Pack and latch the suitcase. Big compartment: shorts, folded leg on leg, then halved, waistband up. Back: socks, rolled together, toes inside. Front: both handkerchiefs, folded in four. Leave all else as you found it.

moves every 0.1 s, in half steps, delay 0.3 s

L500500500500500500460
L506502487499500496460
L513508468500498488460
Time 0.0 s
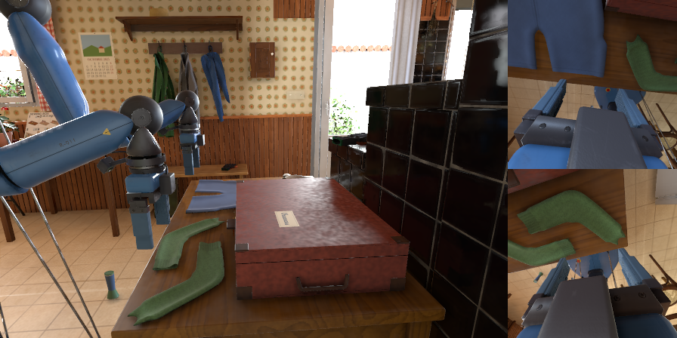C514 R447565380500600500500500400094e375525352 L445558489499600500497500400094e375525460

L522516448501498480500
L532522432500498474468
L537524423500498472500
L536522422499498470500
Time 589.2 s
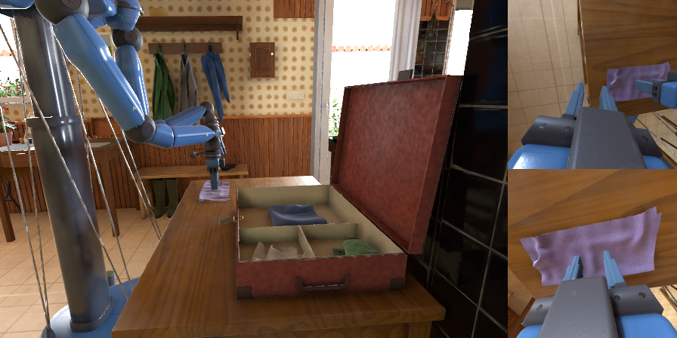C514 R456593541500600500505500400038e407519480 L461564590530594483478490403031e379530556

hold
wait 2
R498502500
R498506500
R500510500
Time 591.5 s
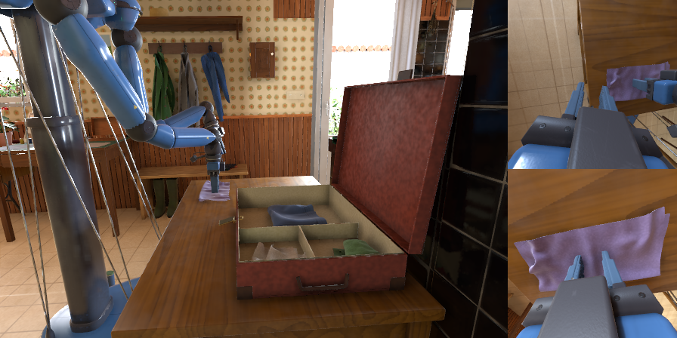C514 R457596541500600500505500400030e408519480 L460564590530594483478490403031e379530556

R500510498500500500490
R500510498500500500490
R498510500500500500490
R498510500500500500490
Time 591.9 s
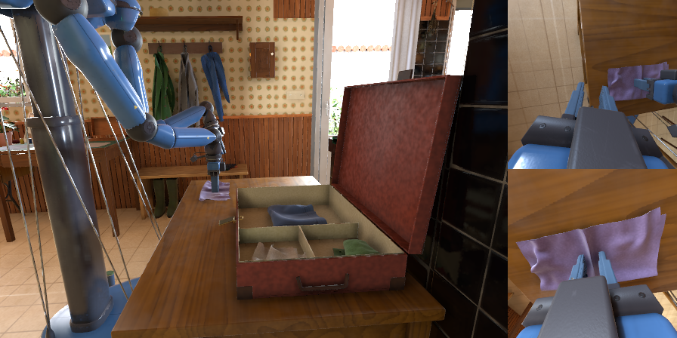C514 R457596541500600500504500400020e408519481 L460564590530594483478490403031e379530556

R498510498500500500490
hold
R500508498500500502494
R500510498500500502495
R500510498500500500495
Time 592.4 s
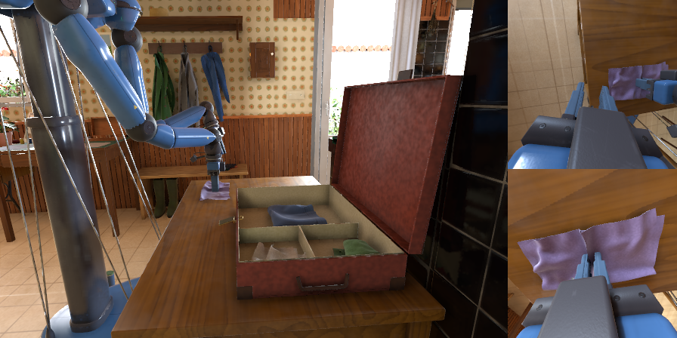C514 R457596541500600500504500400011e408519480 L460564590530594483478490403031e379530556

hold
hold
hold
hold
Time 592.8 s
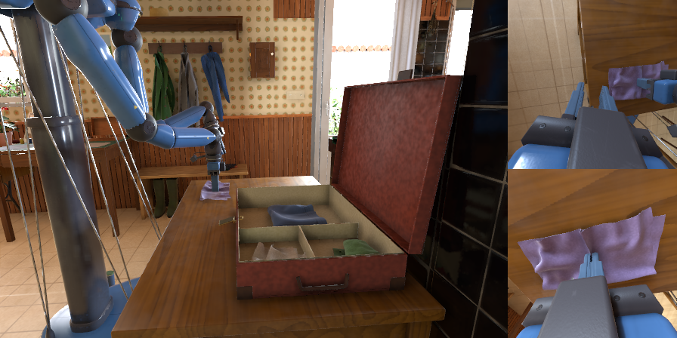C514 R457596541500600501504501400002e408519480 L460564590530594483478490403031e379530556

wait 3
R498508498
R498506498
R500504498
R500502498
hold
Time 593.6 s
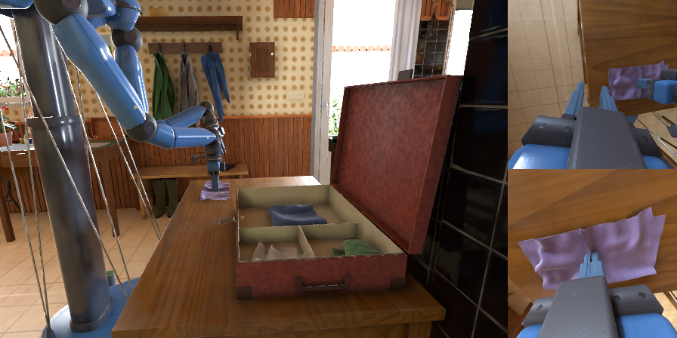C514 R457596541500600501504501400002e408519480 L460564590530594483478490403031e379530556

hold
hold
hold
hold
hold
R500502498500500500540
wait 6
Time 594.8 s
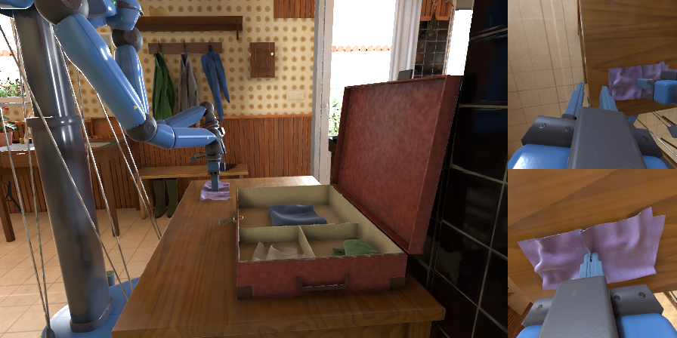C514 R457596541500600501505501400002e408519480 L461564590530594483478490403031e379530556

hold
hold
hold
R497494496498500500500
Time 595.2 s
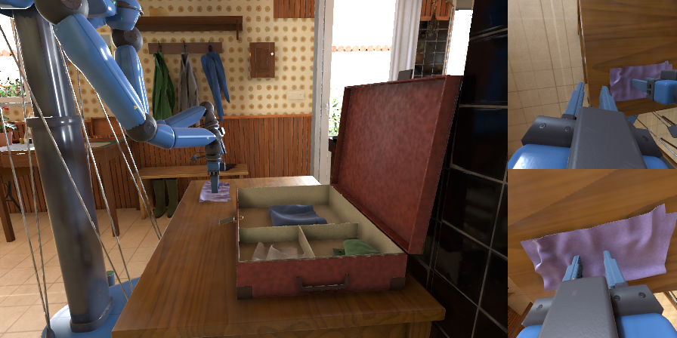C514 R457596541500600501505501400042e408519480 L461564590530594483478490403031e379530556

R497488496
R498490498
hold
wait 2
R499498494500500500508
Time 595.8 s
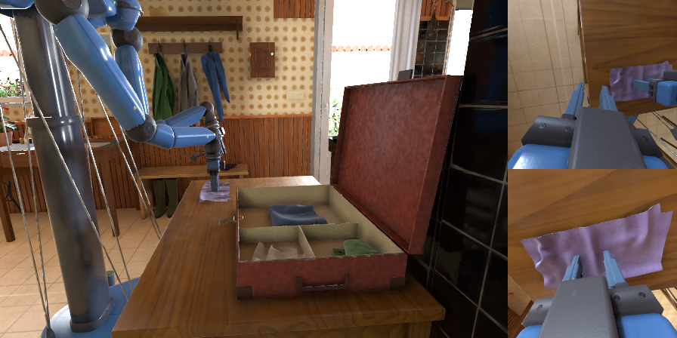C514 R456594540500600500505500400042e407519480 L461564590530594483478490403031e379530556

R498498488
R498504488
R499508496
R500506500
hold
